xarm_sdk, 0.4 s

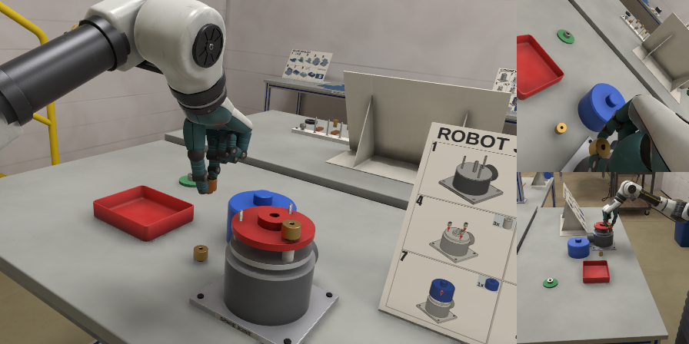R 489 -524 175, 0 -1 -100, 95 32 0, 9, tips 14 31 124, 15 63 125, 6 45 62, -10 42 56, -22 41 51. Base. Camera 79 -900 387, 77 54 -33, 60 -80 8
arm.set_servo_cartesian([489.3, -523.8, 174.7, -180.0, 0.5, 108.7])
arm.set_gripper_position(76)
arm.move_thumb(14.2, 30.5, 124.1)
arm.move_index(15.3, 63.4, 124.9)
arm.move_middle(6.1, 44.8, 62.3)
arm.move_ring(-10.3, 42.1, 56.0)
arm.move_little(-21.6, 41.4, 50.9)
base.move(0.0, 0.0, 0.0)

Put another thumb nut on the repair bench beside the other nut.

arm.set_servo_cartesian([485.2, -496.1, 151.2, -180.3, 0.4, 93.7])
arm.set_gripper_position(0)
arm.move_thumb(15.2, 43.2, 120.4)
arm.move_index(16.9, 51.6, 121.7)
arm.move_middle(6.1, 44.9, 62.3)
arm.move_ring(-10.6, 42.4, 55.7)
arm.move_little(-21.0, 41.0, 51.1)
base.move(-0.1, 0.0, 0.0)
